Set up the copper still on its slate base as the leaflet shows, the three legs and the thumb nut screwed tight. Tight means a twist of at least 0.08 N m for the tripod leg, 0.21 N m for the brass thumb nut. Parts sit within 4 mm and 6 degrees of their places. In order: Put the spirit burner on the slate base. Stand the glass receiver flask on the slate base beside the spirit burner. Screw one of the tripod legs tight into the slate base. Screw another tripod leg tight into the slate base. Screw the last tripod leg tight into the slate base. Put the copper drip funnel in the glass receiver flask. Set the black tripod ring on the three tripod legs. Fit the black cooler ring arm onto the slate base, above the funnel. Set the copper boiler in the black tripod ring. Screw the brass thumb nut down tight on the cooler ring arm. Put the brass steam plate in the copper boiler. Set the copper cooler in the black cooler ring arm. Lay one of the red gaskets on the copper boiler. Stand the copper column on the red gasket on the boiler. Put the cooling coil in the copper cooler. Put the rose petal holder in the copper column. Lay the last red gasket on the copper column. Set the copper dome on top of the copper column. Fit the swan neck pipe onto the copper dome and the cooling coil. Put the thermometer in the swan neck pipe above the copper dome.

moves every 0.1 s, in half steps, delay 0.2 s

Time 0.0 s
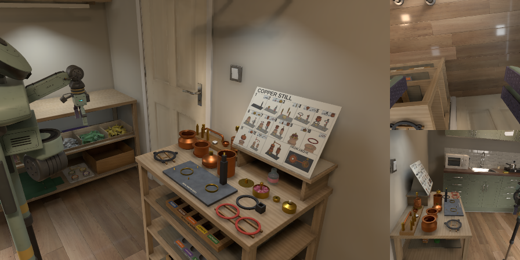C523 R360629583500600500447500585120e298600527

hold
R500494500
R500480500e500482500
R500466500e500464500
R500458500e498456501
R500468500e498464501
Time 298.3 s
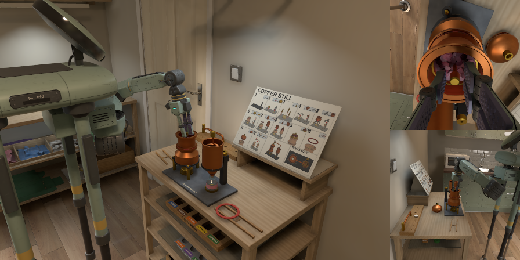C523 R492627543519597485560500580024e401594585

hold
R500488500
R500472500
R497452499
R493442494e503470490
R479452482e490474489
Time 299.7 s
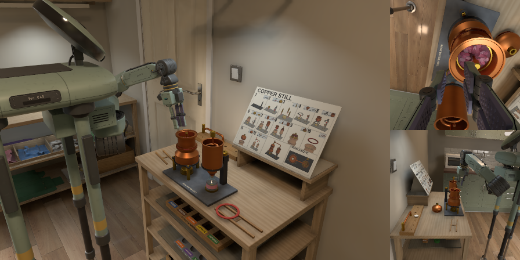C523 R485615536519597486560500580024e398589583

B499498500
B499495500
B498490500
B496486500
B495482500
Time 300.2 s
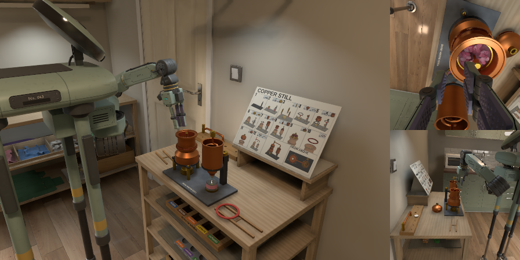C523 R485615535519597485560500580024e398589581

B494479500
B493476500
B492472500
B492469500
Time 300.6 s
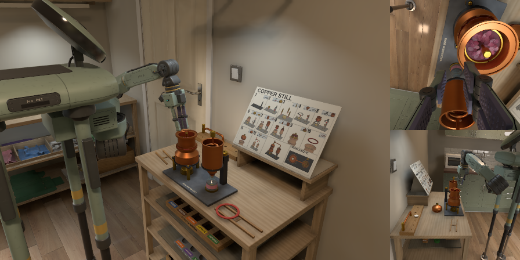C523 R488615528519597485560500580024e402589572

B491465500
B490463500
B489461500
B489460500
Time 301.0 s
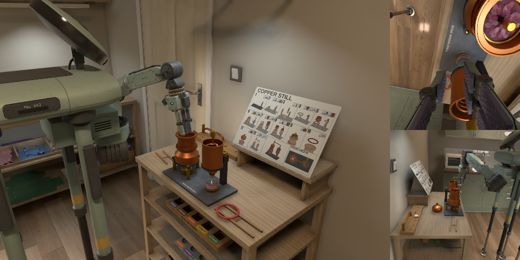C523 R494615515519597485560500580024e407589559

B488458500
B488456500
B488454500
B488454500
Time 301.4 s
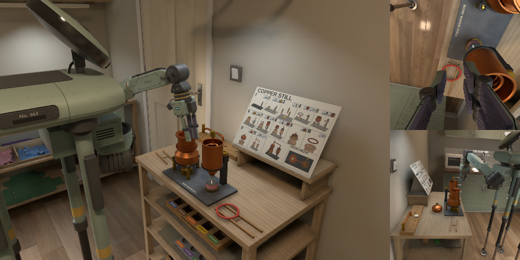C523 R500615498519597485560500580024e414589542

B488455500
B487455500
B488456500
B488456500
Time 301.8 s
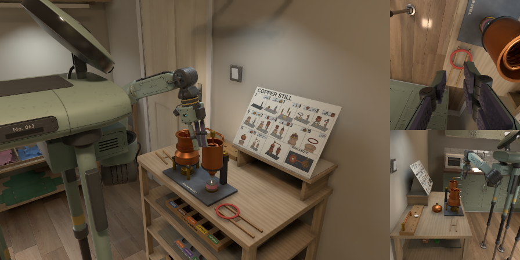C523 R509615477519597485560500580024e422589523

B488456501
B488458500
B489461500
B490463500
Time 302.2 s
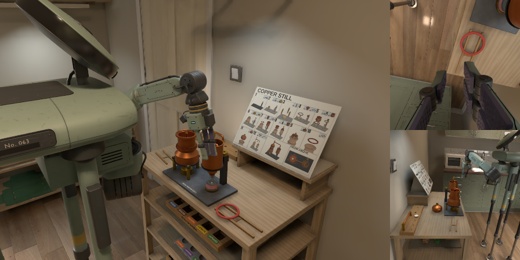C523 R515615461519597486560500580024e429589505

B491464500
B491467500
B492471500
B493475500
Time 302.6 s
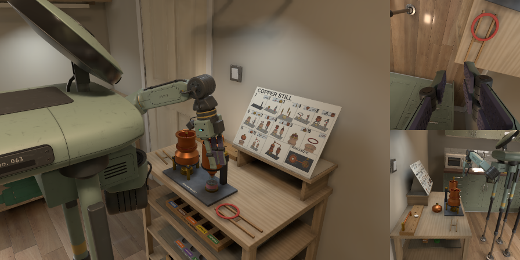C523 R522615446519597486560500580024e435589491

B494478500
B495481500
B496485500
B497489500
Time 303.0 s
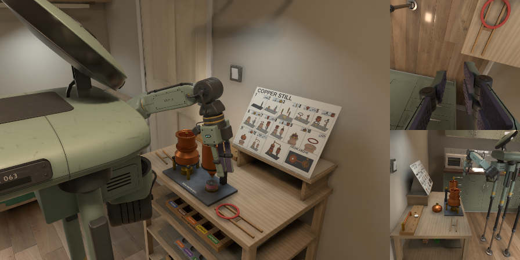C523 R526615436519597486560500580024e439589482

B498493500
hold
hold
hold
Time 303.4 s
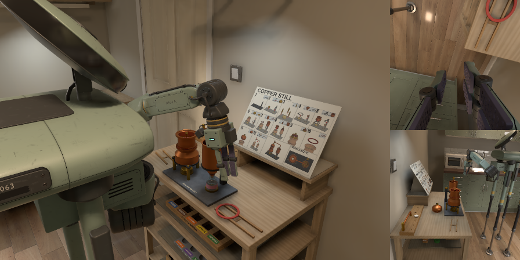C523 R527615432519597486560500580024e440589479

R502498506
R503500514500500500540
R505520530503500503540
R508544544505500509540
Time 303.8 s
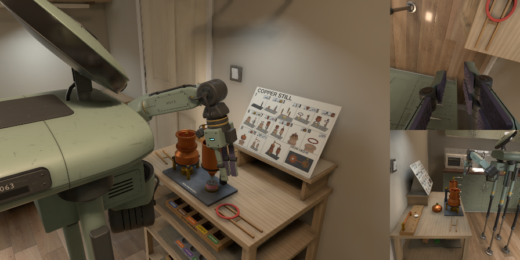C523 R528614433519597485560500580024e440589479

R510568556508500510540e501524508
R511580564508500510540e501528508
R510586567508500510540e499530509
R512588568508500510540e503532509
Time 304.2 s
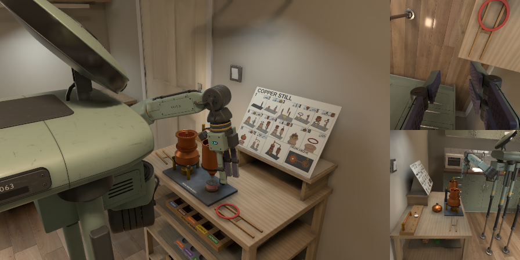C523 R529627445513599490560501580053e441594481

R512588566510500509540e503532509
R512588566510500509537e510532509
R512590566510500509500e512528508
R512590562510500511500e516524509
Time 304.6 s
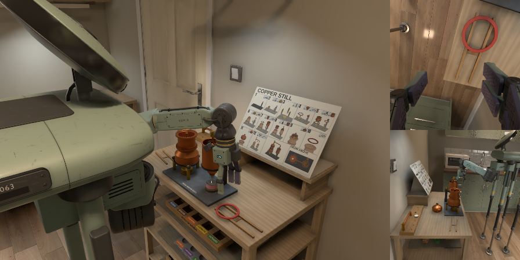C523 R532646459505600495560501580089e442601483

R508590550e515532507
R507584536505500502500e507536506
R503562520e503530503
R503538509e503514501
